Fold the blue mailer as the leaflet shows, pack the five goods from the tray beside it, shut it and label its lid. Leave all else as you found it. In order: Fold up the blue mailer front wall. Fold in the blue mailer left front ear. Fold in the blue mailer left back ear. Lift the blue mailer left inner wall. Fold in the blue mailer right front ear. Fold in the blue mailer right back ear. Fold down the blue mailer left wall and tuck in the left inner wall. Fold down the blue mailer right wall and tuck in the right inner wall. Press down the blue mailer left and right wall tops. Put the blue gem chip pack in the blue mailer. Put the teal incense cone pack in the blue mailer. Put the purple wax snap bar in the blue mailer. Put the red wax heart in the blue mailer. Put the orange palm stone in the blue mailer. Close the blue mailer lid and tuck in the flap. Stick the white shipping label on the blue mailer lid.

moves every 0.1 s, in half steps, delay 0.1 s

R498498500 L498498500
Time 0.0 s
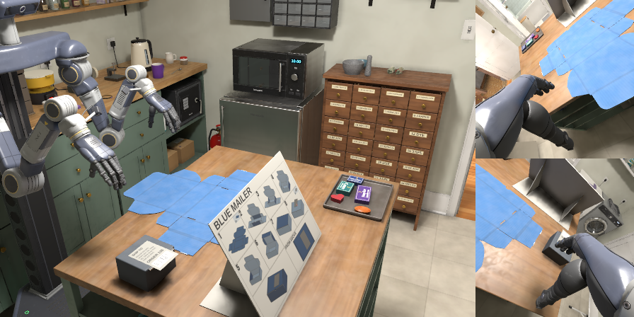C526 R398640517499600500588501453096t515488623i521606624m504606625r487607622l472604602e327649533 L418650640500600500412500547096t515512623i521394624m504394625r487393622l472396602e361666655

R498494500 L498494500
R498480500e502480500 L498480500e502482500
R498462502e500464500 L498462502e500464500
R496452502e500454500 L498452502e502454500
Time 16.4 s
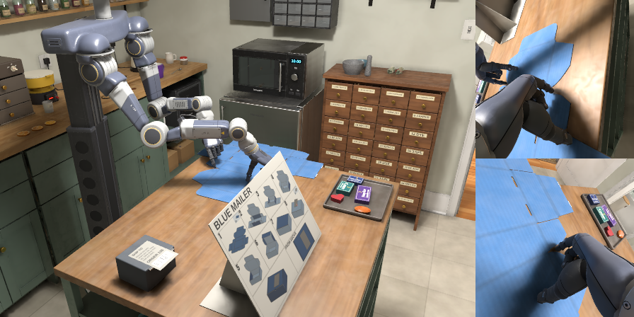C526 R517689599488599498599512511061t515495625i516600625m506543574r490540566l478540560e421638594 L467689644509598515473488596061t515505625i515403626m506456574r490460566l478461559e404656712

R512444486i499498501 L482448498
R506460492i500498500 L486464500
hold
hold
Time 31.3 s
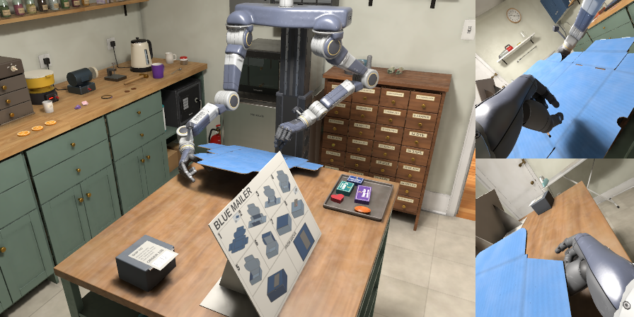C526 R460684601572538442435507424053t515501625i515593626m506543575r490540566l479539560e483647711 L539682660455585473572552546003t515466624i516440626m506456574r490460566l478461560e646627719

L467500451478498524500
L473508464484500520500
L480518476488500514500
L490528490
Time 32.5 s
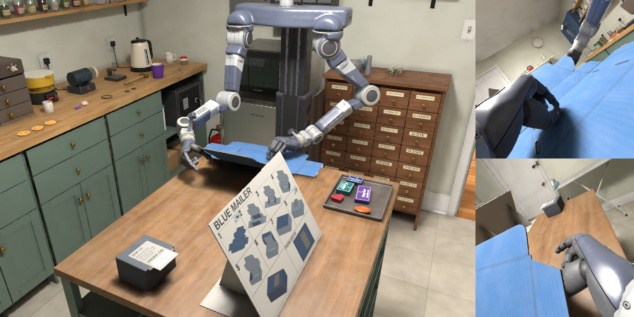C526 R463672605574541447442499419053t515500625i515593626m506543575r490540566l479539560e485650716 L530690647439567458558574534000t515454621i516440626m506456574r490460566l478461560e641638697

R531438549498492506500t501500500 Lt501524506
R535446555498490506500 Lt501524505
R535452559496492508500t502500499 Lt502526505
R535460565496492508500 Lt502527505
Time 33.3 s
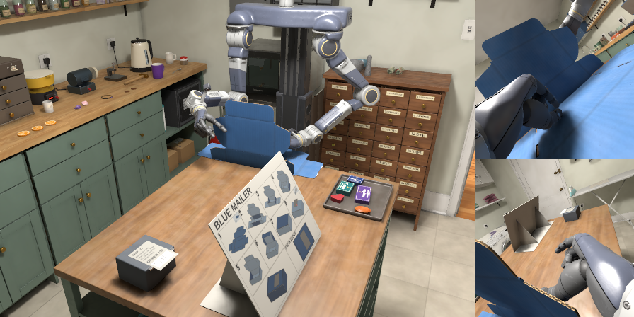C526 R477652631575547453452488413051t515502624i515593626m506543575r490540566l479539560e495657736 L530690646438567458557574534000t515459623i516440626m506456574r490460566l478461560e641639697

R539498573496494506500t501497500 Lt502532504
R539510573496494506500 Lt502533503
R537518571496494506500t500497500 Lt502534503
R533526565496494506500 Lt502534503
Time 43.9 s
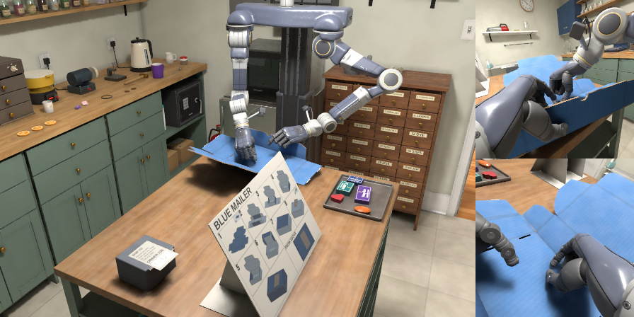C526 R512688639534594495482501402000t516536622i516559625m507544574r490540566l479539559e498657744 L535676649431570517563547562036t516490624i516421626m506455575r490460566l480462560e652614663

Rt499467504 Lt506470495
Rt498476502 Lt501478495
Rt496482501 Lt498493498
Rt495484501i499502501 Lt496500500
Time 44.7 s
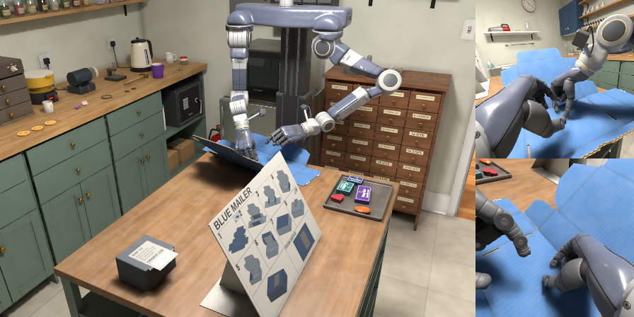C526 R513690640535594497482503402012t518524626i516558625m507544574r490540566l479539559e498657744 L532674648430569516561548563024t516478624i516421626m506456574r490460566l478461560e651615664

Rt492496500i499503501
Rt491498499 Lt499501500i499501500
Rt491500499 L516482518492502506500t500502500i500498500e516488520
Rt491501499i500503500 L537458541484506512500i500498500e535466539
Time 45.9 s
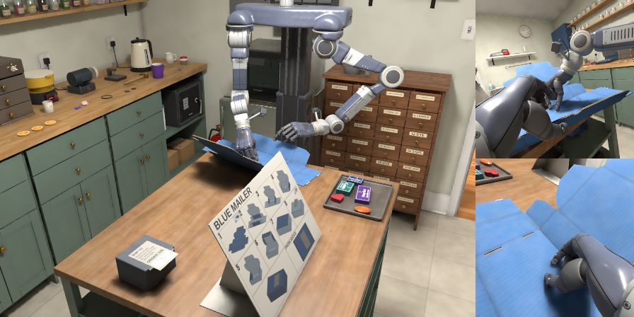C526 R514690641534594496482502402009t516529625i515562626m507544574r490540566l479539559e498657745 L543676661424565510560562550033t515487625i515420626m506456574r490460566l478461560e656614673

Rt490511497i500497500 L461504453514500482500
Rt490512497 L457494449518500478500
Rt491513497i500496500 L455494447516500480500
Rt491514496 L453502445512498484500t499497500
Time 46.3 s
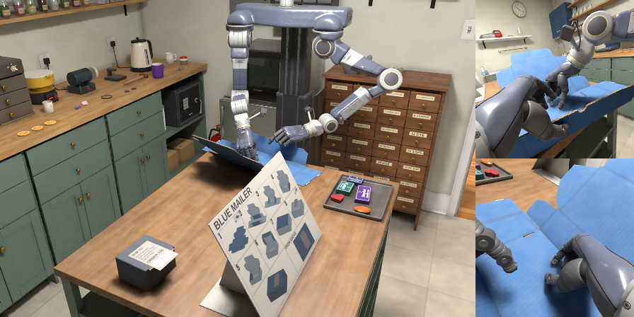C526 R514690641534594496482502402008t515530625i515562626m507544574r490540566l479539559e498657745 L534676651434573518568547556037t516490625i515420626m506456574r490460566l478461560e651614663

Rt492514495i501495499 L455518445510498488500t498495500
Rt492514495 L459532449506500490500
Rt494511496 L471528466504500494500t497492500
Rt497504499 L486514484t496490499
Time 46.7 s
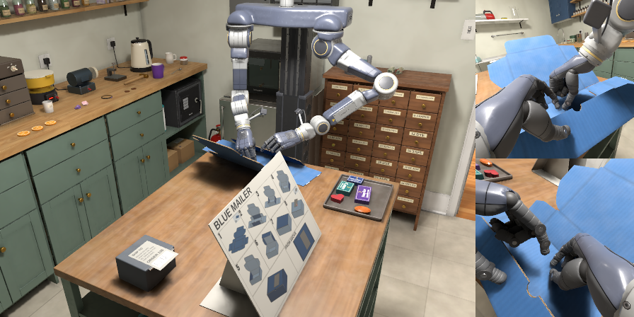C526 R514690641534594495482501402000t510542622i516559625m507544574r490540566l479539559e498657745 L527680643440576523571538559042t519495625i515420626m506456574r490460566l478461560e645616654

Rt499501500 Lt493485499
Rt501498501 Lt492482499
Rt502496501 Lt491481499
Rt502494502 Lt491479499
Rt503492502i499499500 Lt490478498
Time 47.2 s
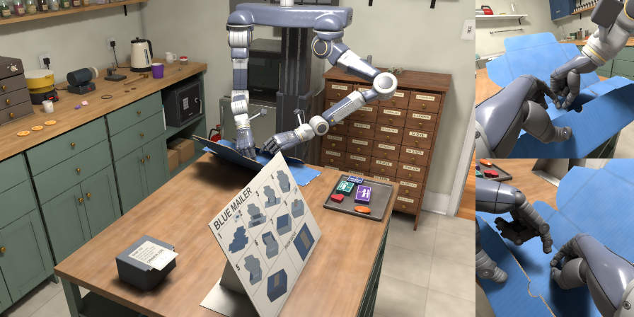C526 R514690640534594494482500402000t510543621i516558625m507544574r490540566l479539559e498657745 L527680642441577524572536560043t520496624i515420626m506456574r490460566l478461560e643616652

Rt504491503 L494510494t490476498
Rt505490503i499500500 Lt489475497
Rt504490503 Lt489473497
Rt503490503 L494508494t489472496
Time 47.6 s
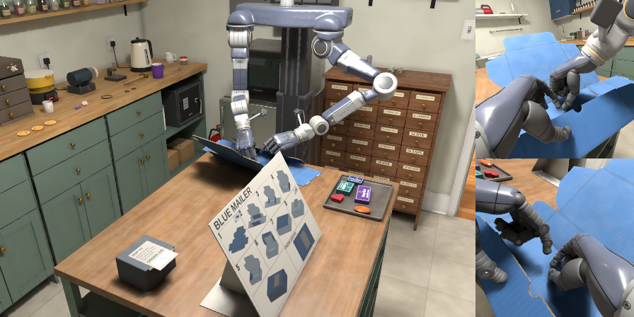C526 R514690640534594494482500402000t513539623i516558625m507544574r490540566l479539559e498657745 L527680643441577525572536560041t519495624i515420626m506456574r490460566l478461560e643616652

Ri499500501 L508496502494496498500t489471496
Rt501491503 L528482514494496492500t489471496
Rt501490503i499501501 L544482523494496484500t491478496
R506540518510500500500t500490502 L552490527494494476500t495491498
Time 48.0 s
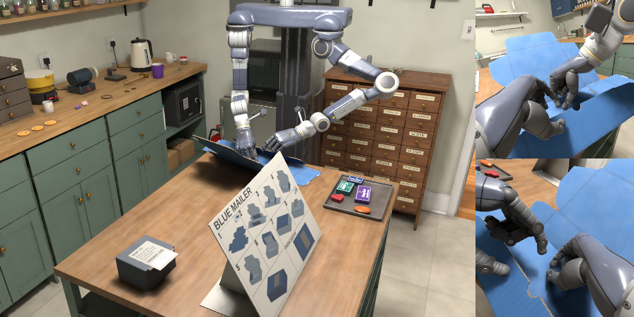C526 R514690640534594494482501402000t516536624i516557625m507544574r490540566l479539559e498657745 L530678644443579523572534561021t511474623i515420626m506456574r490460566l478461560e647616657

R504534524510508500500t500490502i499503500 L554496521496496472500t497500500
R501526530510516500500t500489502i499504500 L554498513497500468500t499507501e523484538
R493516532508522500500i499502500 L550498501497504464500t500510502e516486522
R485506534508526500500t499496501i499498500 L546498495499504464500t502512502e510488508
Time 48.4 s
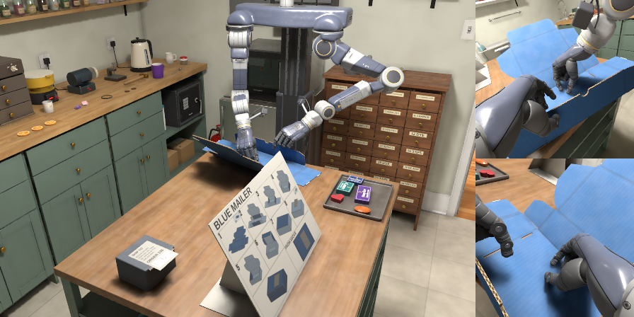C526 R514690642534594494476502403008t516530625i516562626m507544574r490540566l479539559e499657747 L542677648460590519576520562015t507468621i515420626m506456574r490460566l478461560e655614670

R477498536506524500500t498499500 L540498497499504470500t505512502e506490504
R469492533504520500500t499505499i500498500 L532498501498504476500t507511502e502500510
R457492533502512500500t499507498i499498499 L520500502498504484500t506508501e500508512
R449500533t500507498i500499499 L510502502e498512512
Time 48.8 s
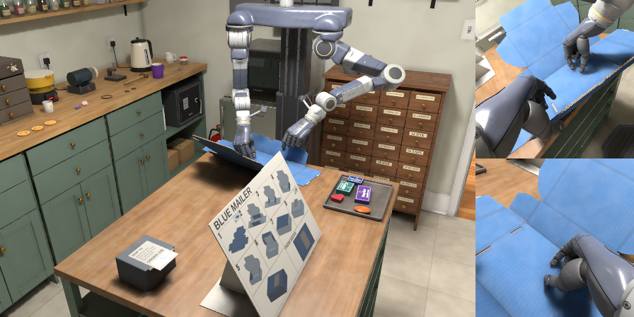C526 R510689648533594491460505408010t515527626i515561626m507544574r490540566l479539559e500657754 L552677647482596519580503560029t512482624i515420626m506456574r490460566l478461560e656613672

R464514523t500504499 L502502500e498510508
R484524510
R494520504
hold
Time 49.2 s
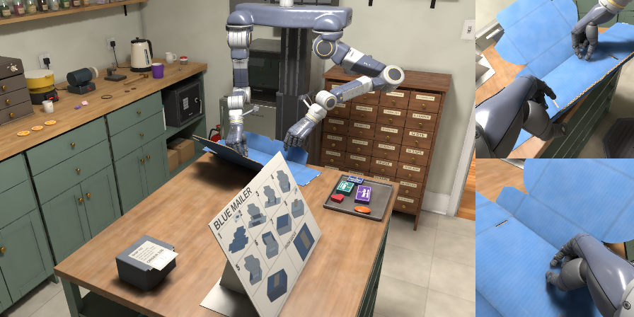C526 R502690652533594490459505409003t516533624i516558625m507544574r490540566l479539559e501656758 L553677647485597519581501559033t515486624i515420626m506456574r490460566l478461560e656614674

hold
Ri499503501
Rt498502500
Ri499504502
hold
Rt497502500i499505502 L496500500
Ri499506502
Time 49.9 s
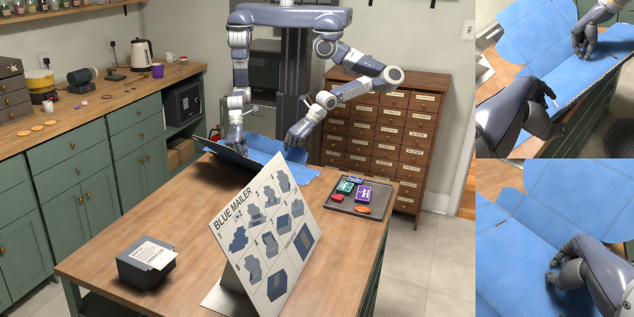C526 R502690652533594490459504409002t516533625i516557625m507544574r490540566l479539559e501656758 L553677647485597519581501559033t515486624i515420626m506456574r490460566l478461560e656614674

Ri499507502
hold
Ri498508501
Rt496502499 Le498510510
Ri498509502 Le493534536
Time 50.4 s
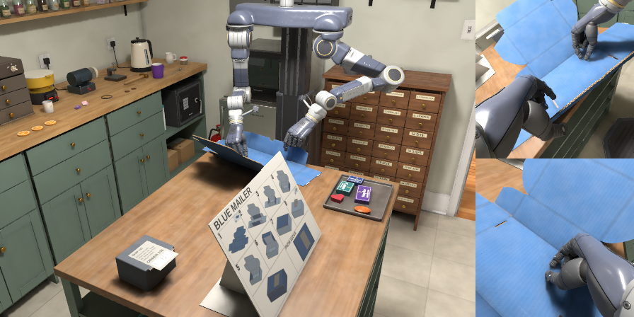C526 R502690652533594489459504409002t516534625i516557625m507544574r490540566l479539559e501656758 L553677647485597519581501559033t515486624i515420626m506456574r490460566l478461560e656615674

Rt496502499i498509502 Le485554558
Le475562568
Rt496502499 Le467562569
Ri498510502 Le459558567
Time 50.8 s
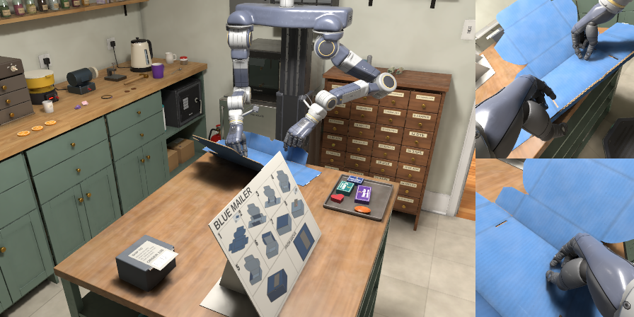C526 R502690652533594489459504409001t515535624i516558625m507544574r490540566l479539559e501657758 L553677647485597519581501559033t515486624i515420626m506456574r490460566l478461560e651628689

Le453556563
Ri498511502 Le447554561
Rt498500500 Le443550557
Le439544551
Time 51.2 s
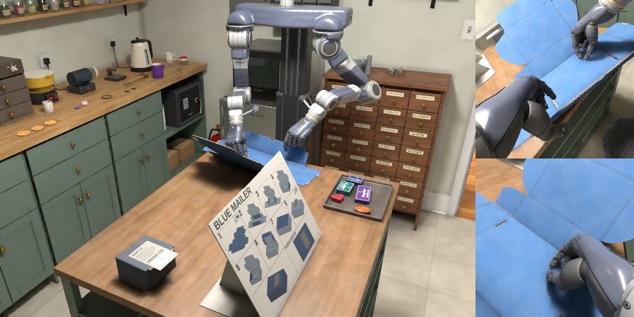C526 R502690652533594489459504409000t514536624i516558625m507544574r490540566l479539559e501657758 L553677647484597519581502559033t515486624i515420626m506456574r490460566l478461560e639639702

Ri498511502 Le437538547
Rt498499500i498512502 Le435534541
Le435528537
Le437524531
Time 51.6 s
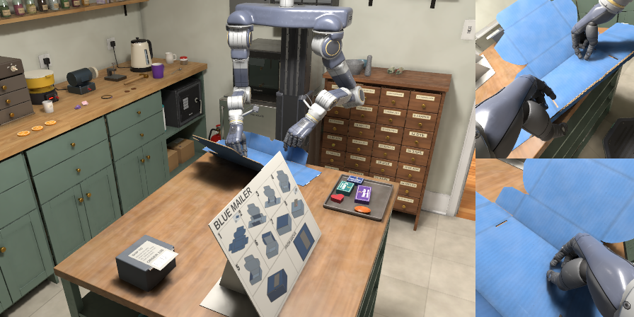C526 R502690652533594489459504409000t514536624i516558625m507544574r490540566l479539559e501657758 L553677647485597519581502559033t515486624i515420626m506456574r490460566l478461560e629645710

Rt498498500 Le442520525
Ri497512502 Le448516519
Rt498497501
Rt499497501
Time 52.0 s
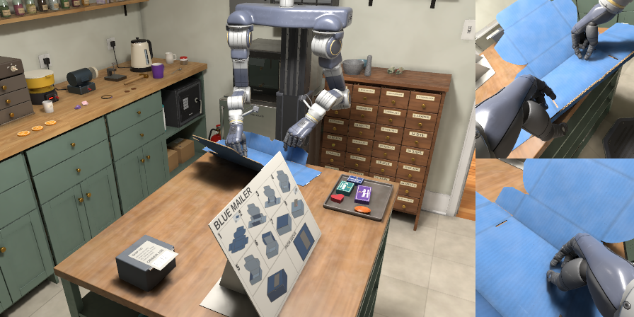C526 R502690652533594489459504409001t514535624i516558625m507544574r490540566l479539559e501656758 L553677647485597519581501559033t515486624i515420626m506456574r490460566l478461560e617650716

Ri497513503
L498500498
Rt499496501i497513503
Ri497514503 L498502500504500496500
R498516502 L500508504510500486500
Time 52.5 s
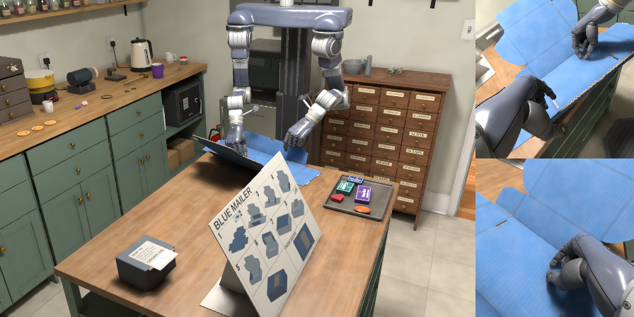C526 R502690652533594489459504409001t514535624i516558625m507544574r490540566l479539559e501656758 L553677647485597519581501559033t515486624i515420626m506456574r490460566l478461560e616650716

R498514500 L502514506516500480500
R496512498t500497501i497515502 L502516508516498478500
Ri497516502 L504512512514496480500
R496512500502502500500 L506506522508492488500
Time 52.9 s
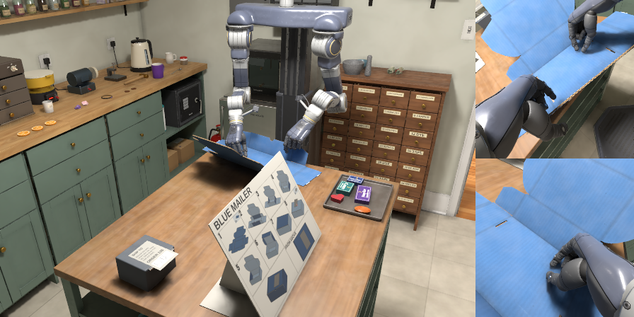C526 R502690652533594490459505409004t514532625i516559626m507544574r490540566l479539559e501657757 L554680649498596530579483559033t515486624i515420626m506456574r490460566l478461560e610653710

Rt500499500 L507502532504490496500
R498512502t500501500 L509500536500488500500
L505500536500486500500
Rt500502500 L499500534500486500500
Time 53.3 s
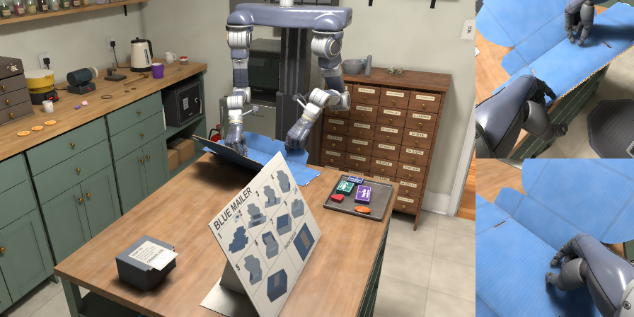C526 R502690652533594490458504409006t515532625i515560626m507544574r490540566l479539559e501657757 L556680655499595532574479564034t515486624i515419626m506456574r490460566l478461560e617650714

L495500530500486500500
Rt501502499 L496500528500486500500i500502499
Rt501503499 L494500520500488500500i500503499
Ri498512502 L488496498
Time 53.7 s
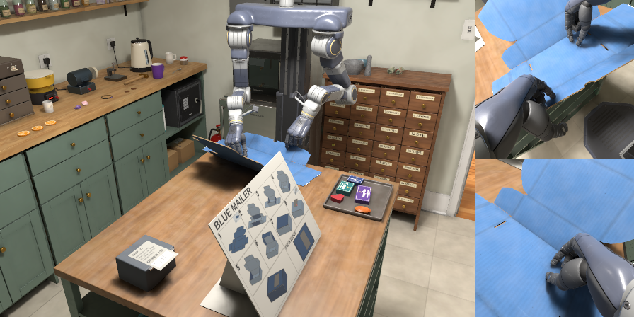C526 R502690652533594490458504409004t515533625i515561626m507544574r490540566l479539559e501657757 L555680662495595531566479572034t515487624i515418625m506456574r490460566l478461560e625644721

L486494482i500503500
Rt500499500 L490498482i500501500
Rt500499500 Li500499501
hold
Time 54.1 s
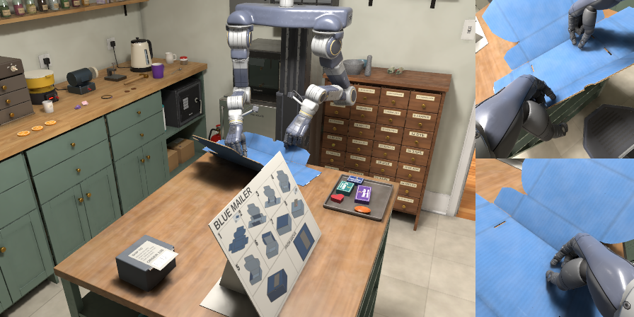C526 R502690652533594489458504409002t515535624i516560626m507544574r490540566l479539559e501657757 L554679660495595531565479573033t515487624i515421625m506456574r490460566l478461560e622647719

hold
Ri498512502
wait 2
L500500498
Ri498511502
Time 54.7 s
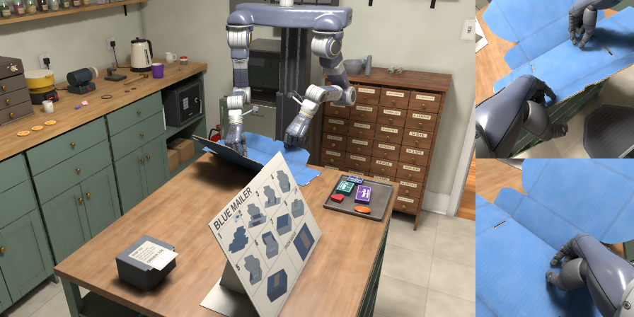C526 R502690652533594489458504409003t515534624i516560626m507544574r490540566l479539559e501657757 L554679660495595531565479573034t515487624i515420626m506456574r490460566l478461560e622647719

hold
hold
R500512504 L504468484t500495500i500505500
R502512506 L509442466498504498500
R500512506 L509452446496510496500t500495500i500505500
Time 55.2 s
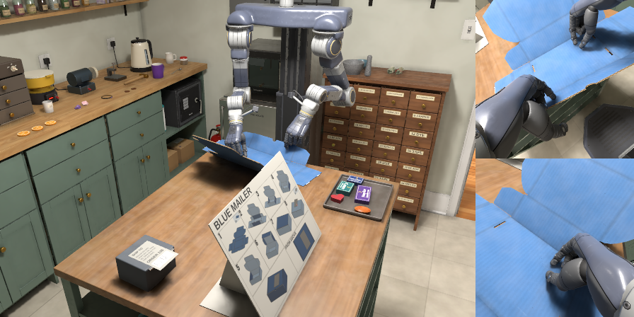C526 R502690652533594489458504409003t515534624i516561626m507544574r490540566l479539559e501657757 L554677658495595531565480573032t515486624i515421626m506456574r490460566l478461560e620648718

R500512504i498509501 L507476428492518496500t500496500i500504500
L511490414490524494500i500505499
Ri498508501 L518496406488526492500t501485497i502517496m500500498r500500498l501500498
Ri498507501 L522498402488526492500t500497499i500504499m499500500r500500499l501500500
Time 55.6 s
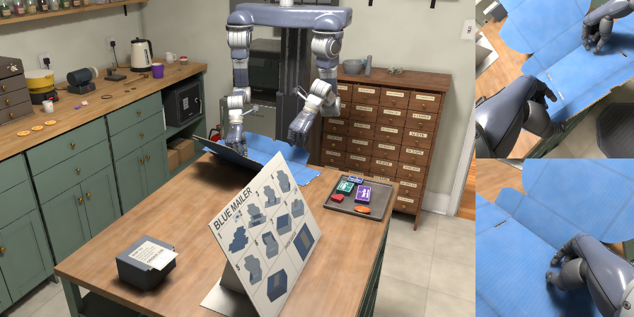C526 R502690652533594489458504409004t515534624i515562626m507544574r490540566l479539559e501656758 L557670643501597526573481566024t515480624i515427626m506456574r490460566l478461560e601656705

Ri498507502 L522500402486526492500t499501501i499497501m500500501r500500501
Ri498506502 L518502402486526492500r500500501l500500501
L512504404488524494500
Ri498506501 L500512410488520494500t500501500
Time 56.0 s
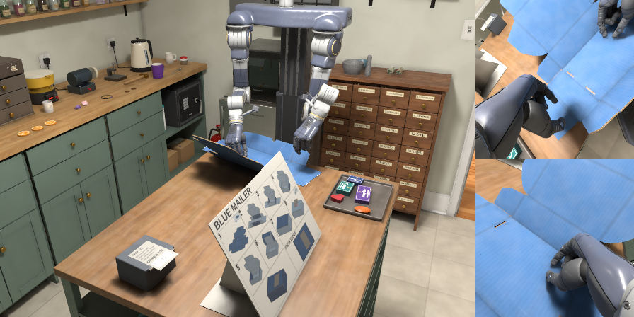C526 R502690652533594489458504409003t515534624i515561626m507544574r490540566l479539559e501656758 L562670618511598515585482551021t515478625i515429626m506457575r490460566l479461560e575655683

R500512504 L485526418490516494500
L465540427
Ri498506501 L453550437496504498500
L457558455
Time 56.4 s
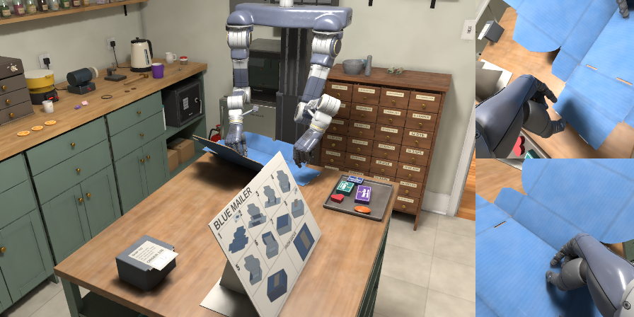C526 R502690652532594489458504409003t515534624i515560626m507544574r490540566l479539559e501656758 L559675602515598510588482543021t515479625i515428626m506457575r490460566l479461560e570652674

L468560471
L484552488
Ri499506500 L496538500
L500520504
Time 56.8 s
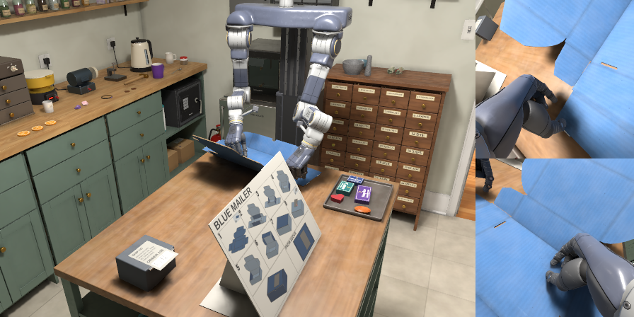C526 R502690652533594489458504409003t515534624i515560626m507544574r490540566l479539559e501656758 L552689595516598509589482542021t515479625i515428626m506457575r490460566l479461560e569651672

Ri499505500 L502508504
L502508504i500498500
Ri499503501
L504508506i500497500
Ri499503501 L512506512500498500500
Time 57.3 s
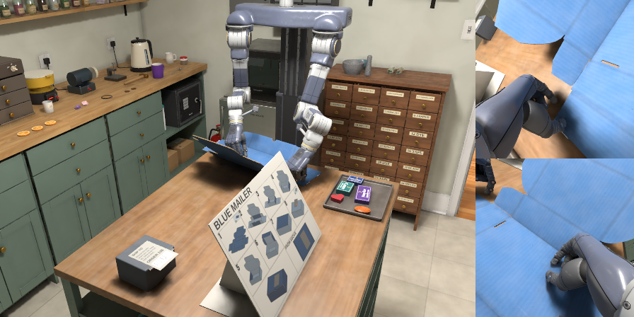C526 R502690652533594489458504409004t515534624i516561625m507544574r490540566l479539559e501656758 L552689595515599508589483543021t515479625i515430625m506457575r490460566l479461560e570651673

Ri499502501 L520504520i500496501
L527504530502492498500
L529504536502488498500i500501501
L529506538502486498500i500502500
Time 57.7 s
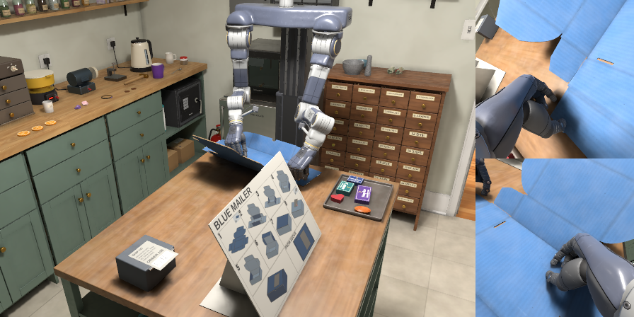C526 R502690652533594489458504409003t515534624i516560625m507544574r490540566l479539559e501656758 L555689598514599508588484545023t515479625i515424626m506457575r490460566l479461560e572653676

L527506538502484498500i500504500
L527506538502484498500i501505499
Ri498504502 L527506538502486498500i501506499
Ri498505502 L525506534504486498500i501507499
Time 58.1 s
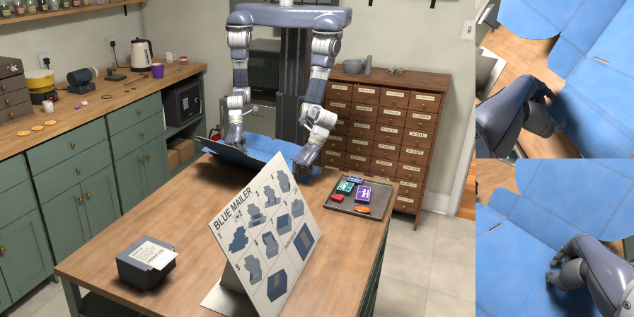C526 R502690652533594490458504409002t515534624i516558625m507544574r490540566l479539559e501656758 L560689605513599509582484555024t515479625i514423626m506457575r490460566l479461560e577656685

Rt500501500 L522504528502488498500
Ri498508502 L514504518502492498500
Li500504500
Ri498509502
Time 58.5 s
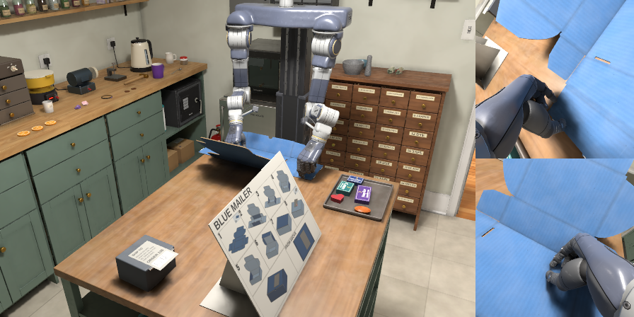C526 R502690652533594490458505409001t515534624i516556625m507544574r490540566l479539559e501657758 L564689610513599510577484561022t515479625i515427625m506457575r490460566l479461560e582657691

Ri498510501
R502508504502498500500 L504500504t500504500i500499500
R508498506502484500500i497511502 L502474508502498502500t500508500i500494500
R516488508502474500500i497511502 L500446514500498506500i501493500
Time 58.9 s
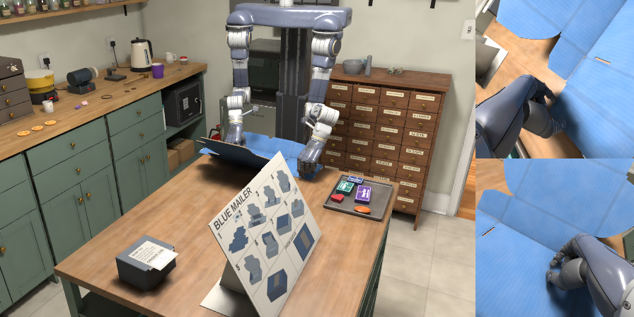C526 R502690652533594491460505408001t515535624i516558625m507544574r490540566l479539559e501656758 L564688610513599511577483561024t515481625i515426625m506457575r490460566l479461560e582657690

R534486499500478500500t500499500 L499438536498498516500
R550488487500486500500i500497499 L501446562500496526500i500497500
R560494479i501493499 L501452578499496532500
R556502475500498500500i501493499 L501454582497496536500
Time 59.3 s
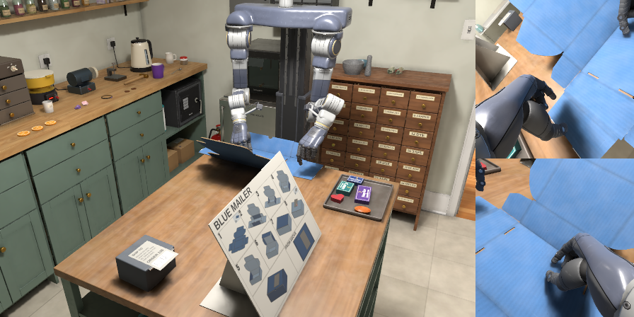C526 R512688650534594496474506404005t515534624i515564626m507544574r490540566l479539559e500657753 L564675622495599510577497564033t515487625i515420625m506457575r490460566l479461560e590657699

R538514483 L499458584497494538500e600478598
R518524492 L497460586499494538500
R506530500 L491466586497496536500
R504538506 L485476586495498536500
